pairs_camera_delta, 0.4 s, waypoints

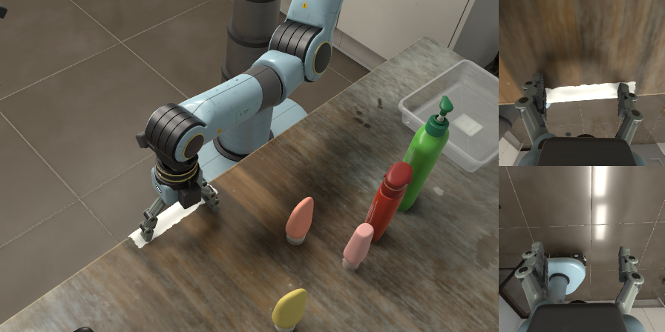R -604 -202 1217, -7 63 77, -69 -59 42, 104. L -123 95 964, -8 62 78, -80 42 -42, 104. Camera 1576, 7 -63 -77

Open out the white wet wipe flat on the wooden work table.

R: position x=+0 y=+0 z=+0 | L: position x=-15 y=-11 z=+12 rotation rx=+0.4 ry=+0.1 rz=-0.5 grip=-1
